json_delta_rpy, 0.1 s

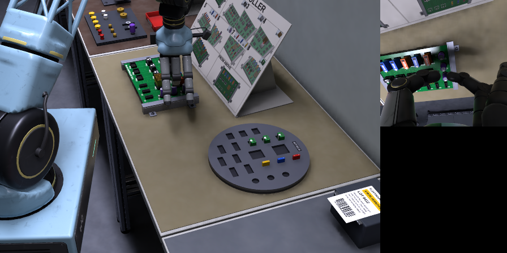R 341 608 79, -1 2 -100, 9 -100 -2, 12, tips 0 -19 158, 30 125 157, 0 17 160, -30 121 160. Camera 346 -684 919, 2 79 -62, 100 -3 0

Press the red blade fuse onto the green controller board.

{"arm": {"position": {"x": 3.8, "y": -4.0, "z": 0.9}, "grip": 0.06, "middle": {"middle_x": 0.0, "middle_y": -1.1, "middle_z": 0.1}}}
